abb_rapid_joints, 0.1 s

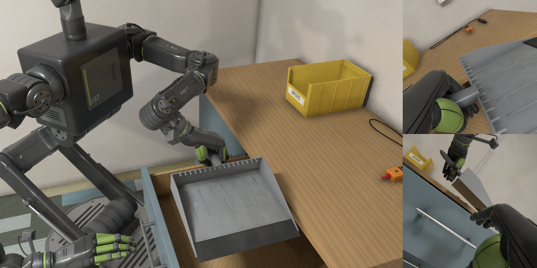R joints -4 93 -46 99 -141 -53 -154, 383 -361 79, 53 52 -67, 47 47 74, 96, tips 15 -12 123, 21 106 124, 4 106 125, -13 107 122, -28 104 102. L joints 87 -8 -88 81 42 -113 123, 512 -87 187, 26 -1 -97, -74 -65 -19, 0, tips 13 -51 119, 21 -48 123, 3 -52 124, -12 -56 120, -26 -66 109. Torso joints 255. Camera 824 -786 814, -38 74 -55, 89 45 0
T_ROB_R: MoveAbsJ [-3.8,92.5,-46.5,98.8,-140.6,-53.4,-153.7], vmax, fine, tool0;
T_ROB_R: g_MoveTo 96.0;
T_ROB_R: Set_thumb [15.0,-12.0,123.1];
T_ROB_R: Set_index [21.1,105.7,124.2];
T_ROB_R: Set_middle [4.0,106.2,125.3];
T_ROB_R: Set_ring [-12.5,106.7,121.6];
T_ROB_R: Set_little [-28.1,104.4,102.2];
T_ROB_L: MoveAbsJ [87.4,-8.1,-88.3,81.1,41.9,-112.8,123.0], vmax, fine, tool0;
T_ROB_L: g_MoveTo 0.0;
T_ROB_L: Set_thumb [12.9,-51.2,119.3];
T_ROB_L: Set_index [20.5,-47.5,123.0];
T_ROB_L: Set_middle [3.1,-52.4,124.4];
T_ROB_L: Set_ring [-12.3,-56.1,119.6];
T_ROB_L: Set_little [-26.0,-65.6,108.6];
Set_torso [255.0];

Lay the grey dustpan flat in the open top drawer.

T_ROB_R: MoveAbsJ [-3.7,94.6,-46.7,100.3,-139.0,-53.6,-153.9], vmax, fine, tool0;
T_ROB_R: Set_thumb [14.9,-11.9,123.1];
T_ROB_R: Set_index [21.1,105.6,124.2];
T_ROB_R: Set_middle [3.9,106.2,125.3];
T_ROB_R: Set_ring [-12.6,106.7,121.6];
T_ROB_L: MoveAbsJ [89.8,-8.1,-89.4,81.5,44.7,-112.0,124.3], vmax, fine, tool0;
T_ROB_L: g_MoveTo 0.3;
T_ROB_L: Set_thumb [28.9,-76.1,103.2];
T_ROB_L: Set_index [19.7,-30.0,112.9];
T_ROB_L: Set_middle [5.1,-44.2,119.9];
T_ROB_L: Set_ring [-11.6,-55.6,119.3];
T_ROB_L: Set_little [-25.7,-65.8,108.6];
Set_torso [244.0];
